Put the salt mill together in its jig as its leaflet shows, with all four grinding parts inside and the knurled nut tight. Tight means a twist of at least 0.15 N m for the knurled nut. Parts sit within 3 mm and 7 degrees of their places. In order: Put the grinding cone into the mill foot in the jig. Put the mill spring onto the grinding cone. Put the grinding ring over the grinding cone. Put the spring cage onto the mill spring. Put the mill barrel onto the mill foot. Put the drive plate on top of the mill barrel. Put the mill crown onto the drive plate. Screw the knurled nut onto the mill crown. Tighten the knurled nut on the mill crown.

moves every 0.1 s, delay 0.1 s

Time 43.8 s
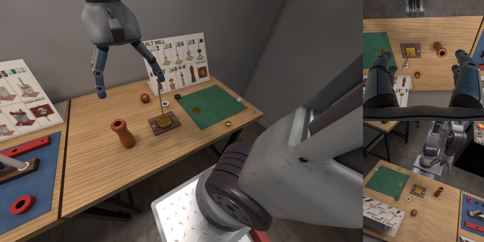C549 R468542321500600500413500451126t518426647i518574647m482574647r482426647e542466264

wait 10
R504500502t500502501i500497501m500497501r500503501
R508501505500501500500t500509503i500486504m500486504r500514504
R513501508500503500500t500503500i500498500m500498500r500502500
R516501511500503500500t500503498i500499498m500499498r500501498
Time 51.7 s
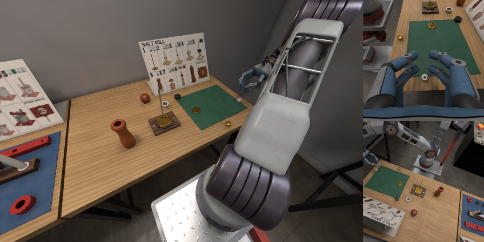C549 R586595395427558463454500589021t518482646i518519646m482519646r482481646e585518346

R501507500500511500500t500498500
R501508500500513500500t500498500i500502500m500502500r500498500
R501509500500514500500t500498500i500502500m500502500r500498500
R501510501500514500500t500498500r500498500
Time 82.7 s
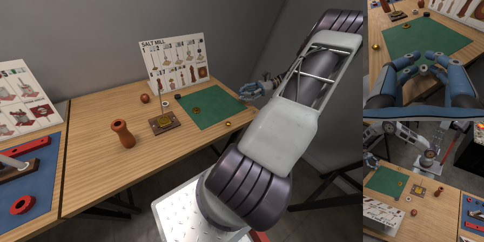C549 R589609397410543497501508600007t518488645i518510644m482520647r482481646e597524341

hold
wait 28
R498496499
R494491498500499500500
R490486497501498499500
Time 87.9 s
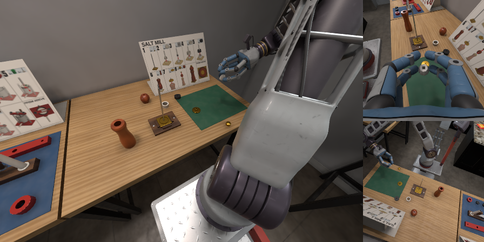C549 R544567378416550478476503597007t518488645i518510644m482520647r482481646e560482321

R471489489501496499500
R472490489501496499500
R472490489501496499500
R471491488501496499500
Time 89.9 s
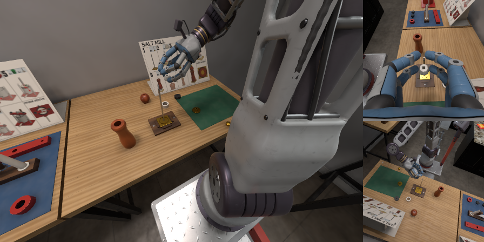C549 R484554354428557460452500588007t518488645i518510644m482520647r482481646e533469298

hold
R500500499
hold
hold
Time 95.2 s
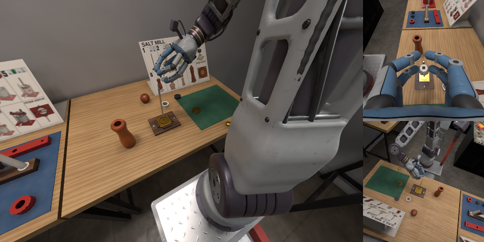C549 R483554353428557460451500587007t518488645i518510644m482520647r482481646e533469298

R493502496500501500500
R492501496
R492501496500501500500
R492502496500501500500
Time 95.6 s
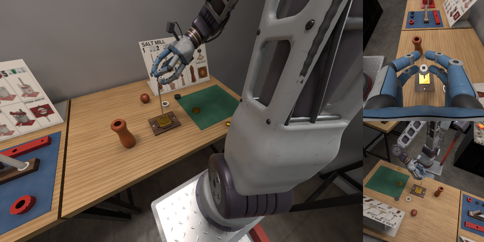C549 R480555352428557461452500588007t518488645i518510644m482520647r482481646e532469296

R493501496500501500500
R494501496
hold
R497500498500501500500
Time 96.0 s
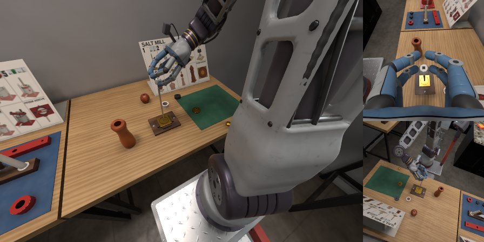C549 R477556350428558461453500588007t518488645i518510644m482520647r482481646e532469295

hold
hold
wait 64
R500501500
R500502501500499500500
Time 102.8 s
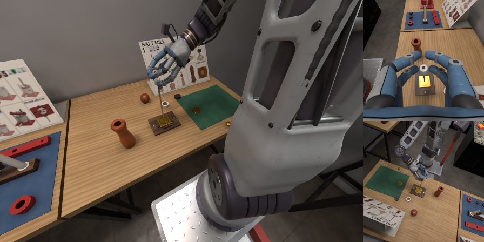C549 R477556350427557462454500589007t518488645i518510644m482520647r482481646e532469295

R500502501
R500502500500499500500
R500502500
R500503500
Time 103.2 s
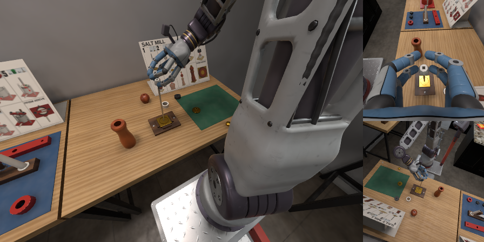C549 R477556350428557461453500588007t518488645i518510644m482520647r482481646e532469296

R500502500
R500502500
R500502500
R500502500
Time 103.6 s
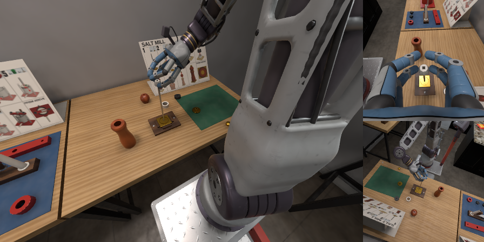C549 R477558350428557461453500588007t518488645i518510644m482520647r482481646e532469296

R500502500
R500503500
R500503500
R500502500
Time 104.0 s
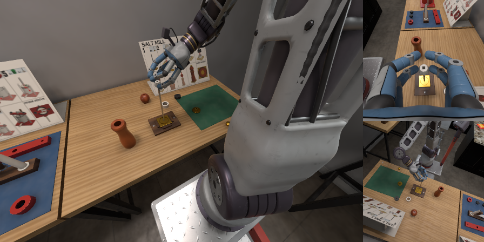C549 R477559350428557461453500588007t518488645i518510644m482520647r482481646e531469297

R500502500
R500502500
R500502500
R500502500
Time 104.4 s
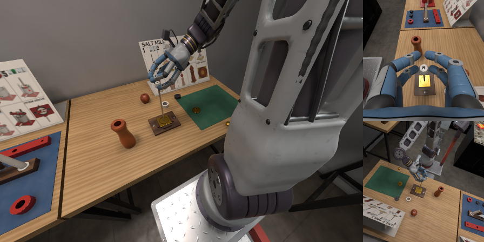C549 R477559350428557461453500588007t518488645i518510644m482520647r482481646e531469297

R500503500
hold
R500502500
R500502500
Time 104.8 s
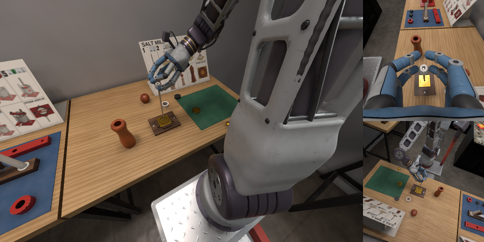C549 R477560350428557461453500588007t518488645i518510644m482520647r482481646e531469298

R500503500
R499502500
hold
R500501500
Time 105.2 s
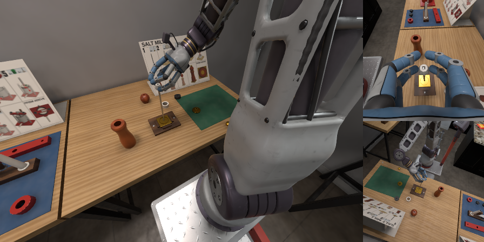C549 R477561350428557461453500588007t518488645i518510644m482520647r482481646e531470299

hold
hold
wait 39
R500501499
R500502499
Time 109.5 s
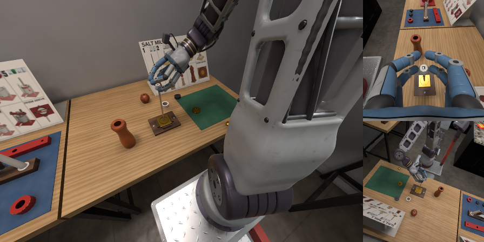C549 R477562350428557461453500588007t518488645i518510644m482520647r482481646e531470299

R500502499
R500502500
R500502500
R500503500
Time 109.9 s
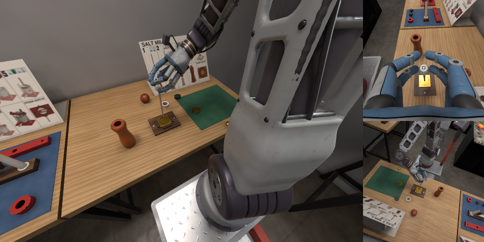C549 R477563350428557461453500588007t518488645i518510644m482520647r482481646e531470299

R500503500
R500503500
R500502500
R500503500
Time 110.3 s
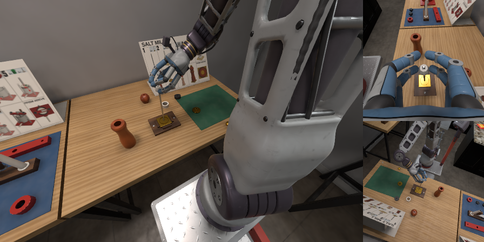C549 R477563350428557461453500588007t518488645i518510644m482520647r482481646e531470300

R500504500
R500505500
R500505500
R500506500
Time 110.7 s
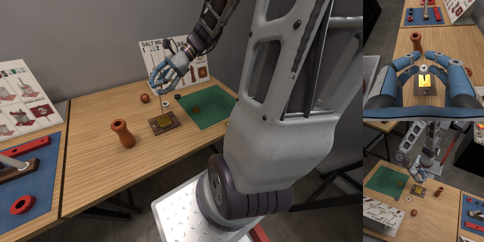C549 R477565350428557461453500588007t518488645i518510644m482520647r482481646e531470301

R500506500
R500506500
R500506500
R500506500
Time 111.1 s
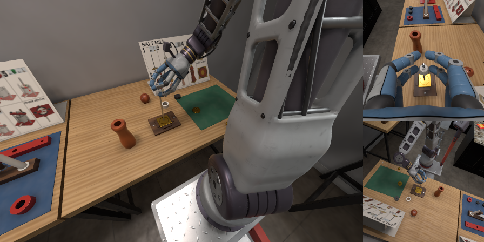C549 R477568350428557461453500588007t518488645i518510644m482520647r482481646e531471302

R500506500
R500506500
R500506500
R500507500
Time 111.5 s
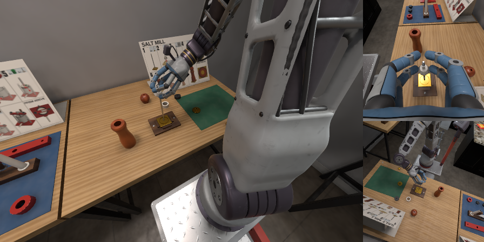C549 R477570350428557461453500588007t518488645i518510644m482520647r482481646e531471304

R500507500
R500506500
R500506500
R500506500
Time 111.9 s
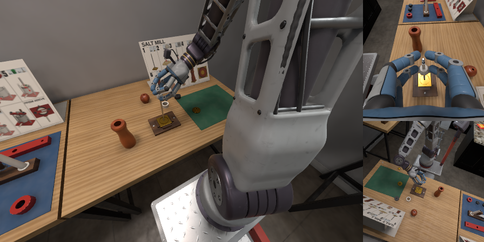C549 R477573350428557461453500588007t518488645i518510644m482520647r482481646e530472305

R500506499
R500506499
R500506500
R500506500
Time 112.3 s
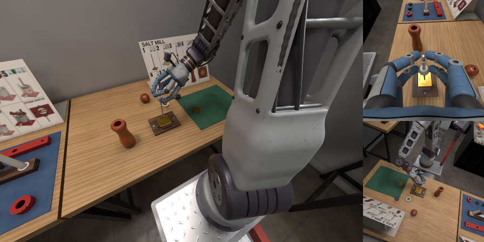C549 R477575350428557461453500588007t518488645i518510644m482520647r482481646e530473308

R500506500
R500506500
R500506500
R500506500
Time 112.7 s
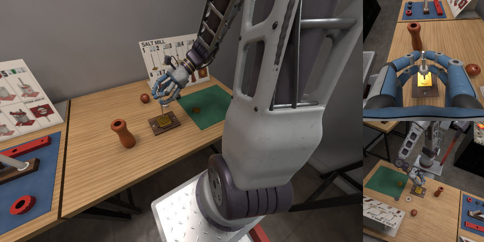C549 R477578350428557461453500588007t518488645i518510644m482520647r482481646e530473309

R499506500
R500506500
R500506500
R500505500
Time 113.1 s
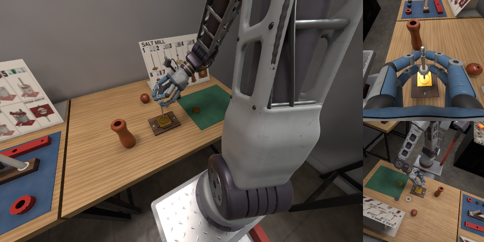C549 R477580350428557461453500588007t518488645i518510644m482520647r482481646e530474311

hold
hold
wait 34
R500501500
R500503500
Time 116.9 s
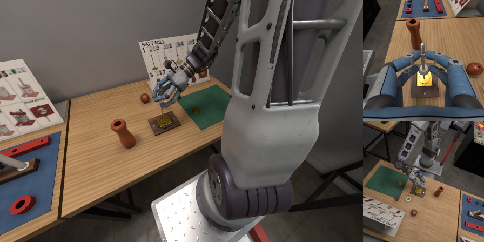C549 R477581350428557461453500588007t518488645i518510644m482520647r482481646e530474312

R500506500
R500507500
R500507500
R500506500
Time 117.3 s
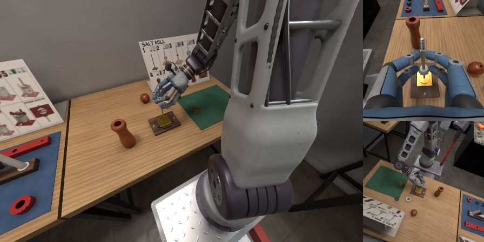C549 R477583350428557461453500588007t518488645i518510644m482520647r482481646e529475313

R500506500
R500506500
R500506500
R500506500
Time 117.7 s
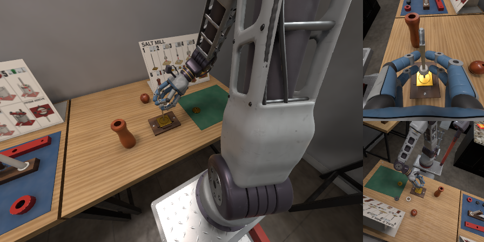C549 R477586350428557461453500588007t518488645i518510644m482520647r482481646e529476315

R500506500
R500506500
R500506500
R500506500
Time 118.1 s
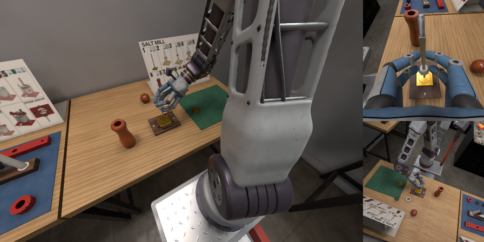C549 R477588350428557461453500588007t518488645i518510644m482520647r482481646e529477317

R500506500
R500506500
R500506500
R500506500
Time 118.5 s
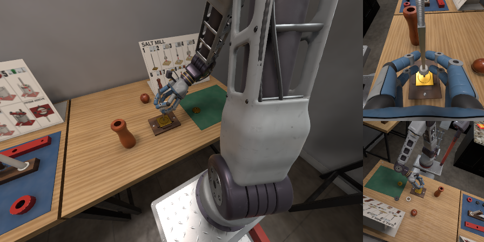C549 R477591350428557461453500588007t518488645i518510644m482520647r482481646e529478319

R500506500
R500506500
R500506500
R501507500
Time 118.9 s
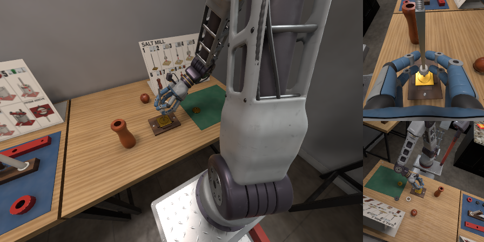C549 R477593350428557461453500588007t518488645i518510644m482520647r482481646e528479321

R501507500
R500506500
R500506500
R500506500
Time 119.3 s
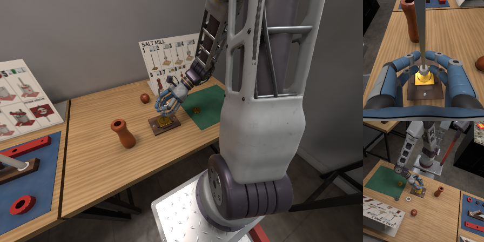C549 R477596350428557461453500588007t518488645i518510644m482520647r482481646e528480323

R500506500
R500506500
R500506500
R500506500
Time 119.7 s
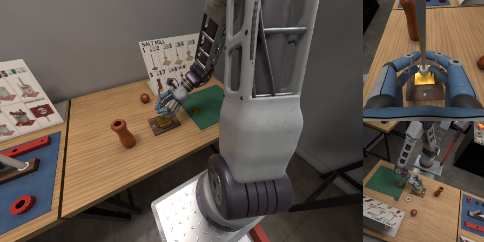C549 R477598350428557461453500588007t518488645i518510644m482520647r482481646e528482325

R500506500
R500506500
R500506500
R500507500
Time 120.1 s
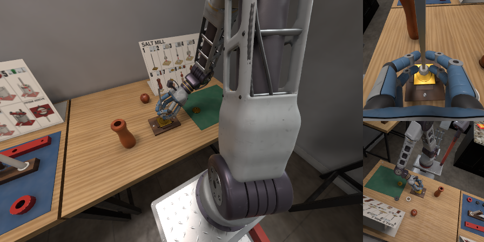C549 R477601350428557461453500588007t518488645i518510644m482520647r482481646e528483327

R500507500
R500506500
R500506500
R500506500
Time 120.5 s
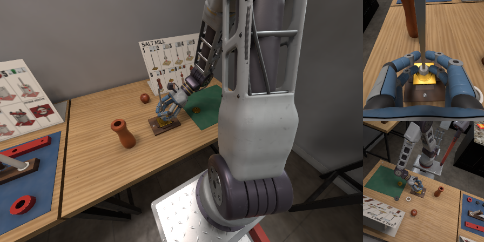C549 R477603350428557461453500588007t518488645i518510644m482520647r482481646e528484329

R500506500
R500505500
R500505500
R500504500
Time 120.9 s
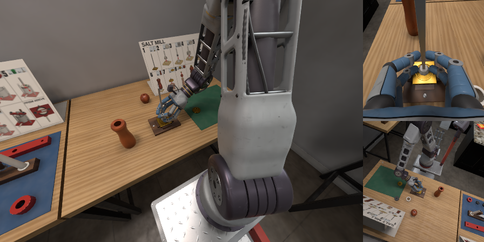C549 R477606350428557461453500588007t518488645i518510644m482520647r482481646e527485331

R500503500
R500502500
R500502500
R500502500
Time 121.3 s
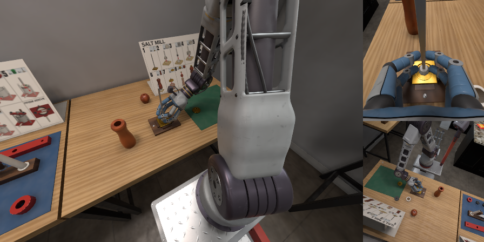C549 R477607350428557461453500588007t518488645i518510644m482520647r482481646e527486332

R500502500
R500502500
R500503500
R500503500
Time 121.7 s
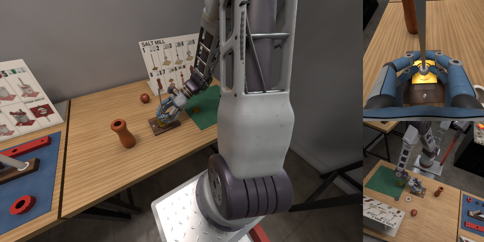C549 R477608350428557461453500588007t518488645i518510644m482520646r482481646e527487333

R500500500
hold
hold
hold
